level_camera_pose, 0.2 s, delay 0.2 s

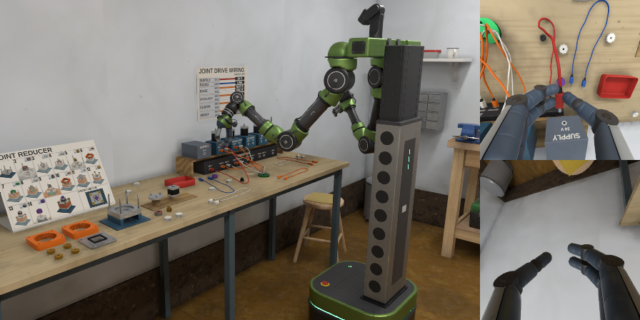R 637 351 2767, -23 60 77, -87 23 -44, 24, tips 0 -21 145, 12 20 147, -12 20 146. L -85 438 2151, -8 100 -3, -75 -8 -66, 6, tips 0 12 145, 12 -10 146, -12 -12 147. Base. Camera 1443, 0 24 97, 100 0 0
R659588942477560577413523456024t500500500i500500500m500500500 L479610788492600497425492434006t500500500i500500500m500500500 B500500500

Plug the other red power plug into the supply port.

R659588942477560577413523456025i500501500 L465623797499600501428500431000t500486494i500512495m500512495
